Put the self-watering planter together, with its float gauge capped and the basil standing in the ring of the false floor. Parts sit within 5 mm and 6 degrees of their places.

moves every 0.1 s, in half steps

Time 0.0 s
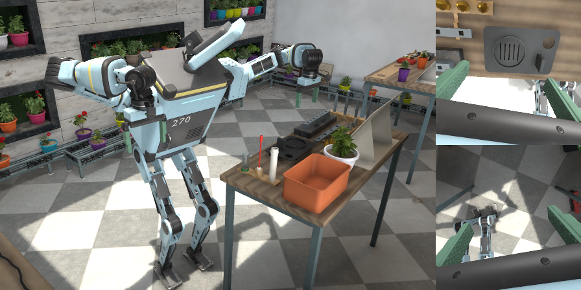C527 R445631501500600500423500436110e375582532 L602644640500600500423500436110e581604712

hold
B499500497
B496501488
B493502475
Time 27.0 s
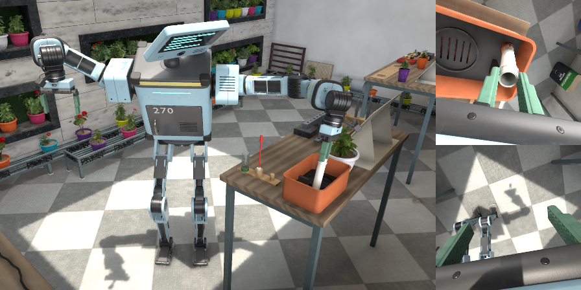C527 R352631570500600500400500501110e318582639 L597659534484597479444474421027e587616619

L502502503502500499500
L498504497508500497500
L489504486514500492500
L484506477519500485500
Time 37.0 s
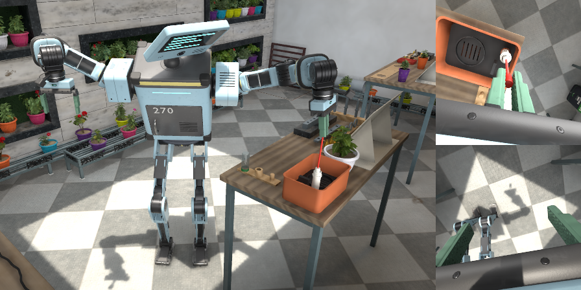C527 R352631570500600500400500501110e318582639 L592631526513599490443500418011e572598604

L500570500
L503594500
L503600500
L501594502
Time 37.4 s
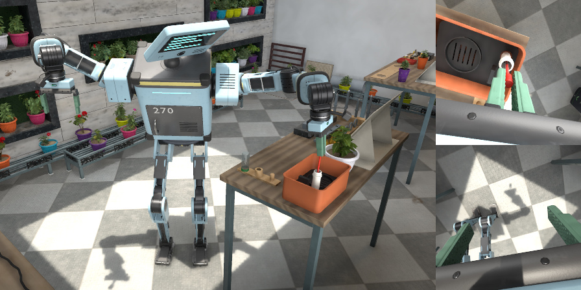C527 R352631570500600500400500501110e318582639 L592652526514599491443500418011e577605607

L498576501
L498556501
L500538500500500500514
L500520500
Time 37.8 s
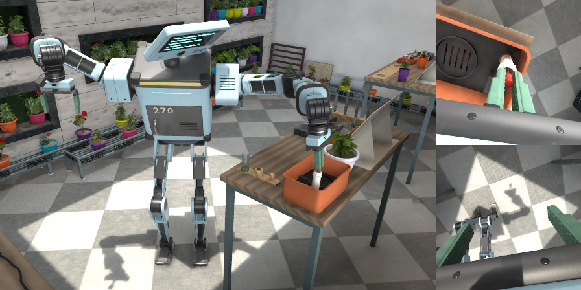C527 R352631570500600500400500501110e318582639 L592663526514599491443500418019e579610608

hold
hold
hold
hold
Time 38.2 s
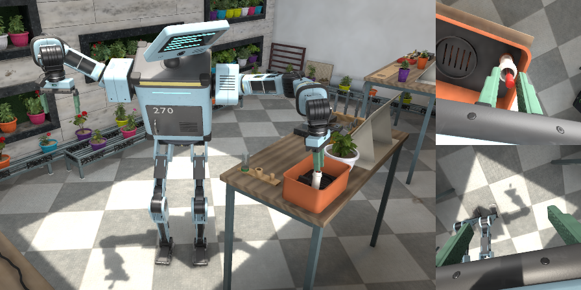C527 R352631570500600500400500501110e318582639 L592663526514599491443500418025e580610608

hold
hold
hold
hold
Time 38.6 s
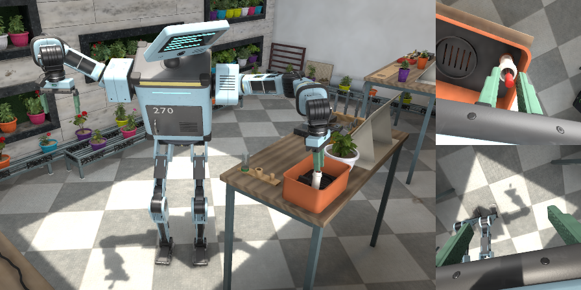C527 R352631570500600500400500501110e318582639 L592663526514599491443500418025e580610608

hold
hold
hold
hold
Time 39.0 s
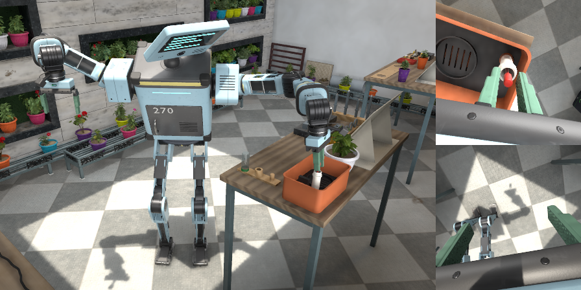C527 R352631570500600500400500501110e318582639 L592663526514599491443500418025e580610608

L496474501
L489452509e502490506
L469456529504500505500
L450476552507500509500
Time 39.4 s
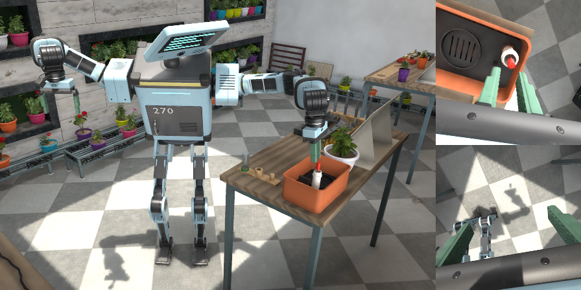C527 R351631570500600500400500501110e318582639 L587655530511599492443500418025e581609610

L436496568507500512500
L429514578507500512526
L426526581509500511500
L425528579510500513500
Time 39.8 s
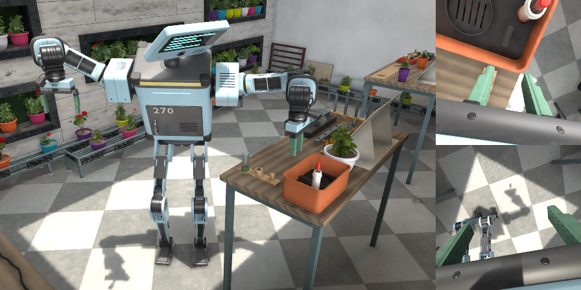C527 R352631570500600500400500501110e318582639 L572658547504600497443500418049e587611621

L425530579510500513500
L426532581510500513500
L426534581510500513500
L425532579508500514500
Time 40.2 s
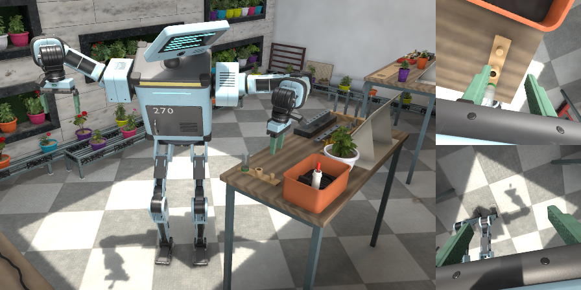C527 R352631570500600500400500501110e318582639 L556665564495600504443500418051e591615630

L426530578508500514500
L426530578509500511500
L427530575509500511500
L430528570509500511500
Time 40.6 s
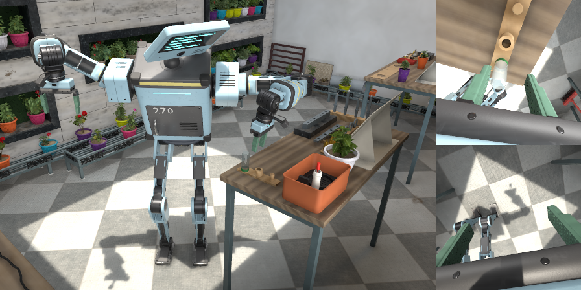C527 R352631570500600500400500501110e318582639 L541671580487599509442500418051e594619636

L445522556507500509500
L462516540506500508500
L480508520
hold
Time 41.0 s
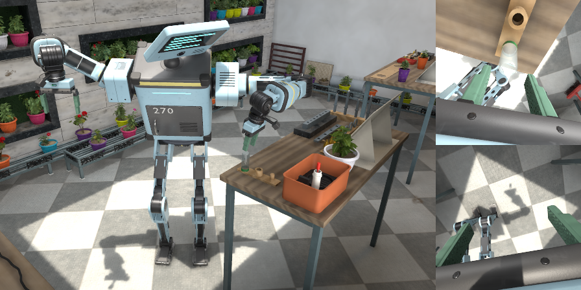C527 R352631570500600500400500501110e318582639 L534674587483598512443500418051e594621638

hold
hold
L495522504498502501500
L492544506
L489556509
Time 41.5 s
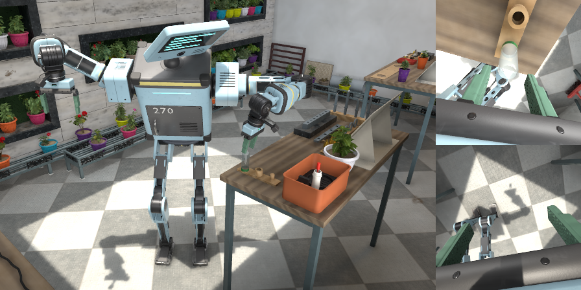C527 R352631570500600500400500501110e318582639 L533678588483598512442500419051e594622638

L488558507
L489550506
Re498500501 L494536505e500512497
hold
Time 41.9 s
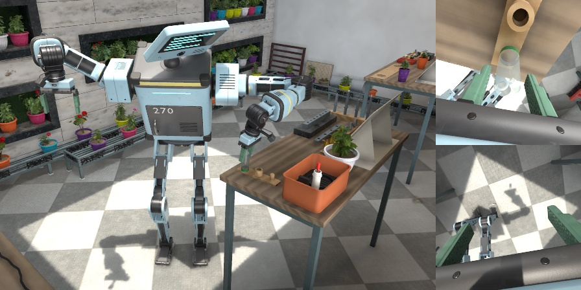C527 R352631570500600500400500501110e318582639 L531689589483598512442500419051e594624637

L501506502
hold
L500500500500500500460
L500500500500500500460
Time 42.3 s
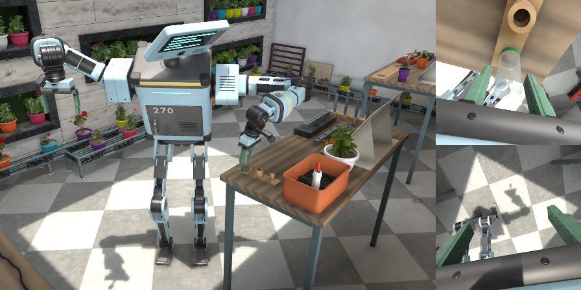C527 R352631570500600500400500501110e318582639 L531690589483598512442500419041e594624637

L500500500500500500460
hold
L500496500
L500476500
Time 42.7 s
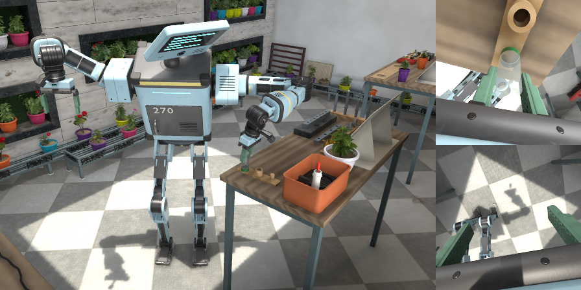C527 R352631570500600500400500501110e318582639 L531689589483598512442500419034e594624637

L500456500
L500466500
hold
hold
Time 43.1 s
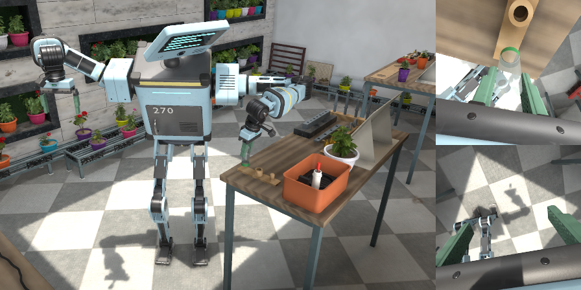C527 R352631570500600500400500501110e318582639 L531683589483598512442499419034e594623638

hold
L518484481500492500500
L536468462498482501500
L554454445497476502500
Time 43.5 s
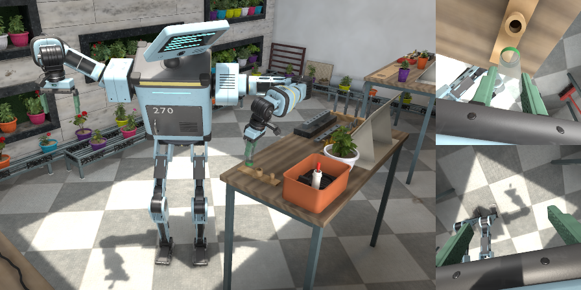C527 R352631570500600500400500501110e318582639 L536679584481598510449499414034e594623639

L562446436498472501500
L565442431497468500500
L567444430496468501500
L568444431496470501500
